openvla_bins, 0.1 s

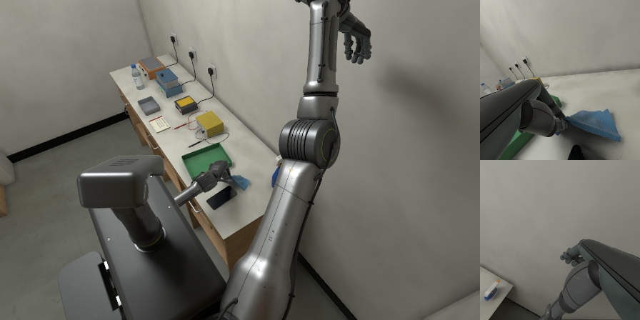R 271 -275 788, 3 67 74, 83 -43 36, 114, tips 18 -13 147, 25 124 148, 5 125 149, -15 125 145, -33 123 122. L -61 81 1452, 28 41 87, -7 91 -41, 0, tips 16 -47 149, 19 -63 150, 8 -54 74, -12 -51 67, -26 -50 60. Camera 2038, -3 -67 -74

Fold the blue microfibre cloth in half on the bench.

128 128 128 128 128 128 255 128 128 128 128 128 128 128 128 128 128 128 128 128 128 128 128 128 128 128 128 128 0 128 128 128 128 128 128 128 128 128 128 128 128 128 128 128
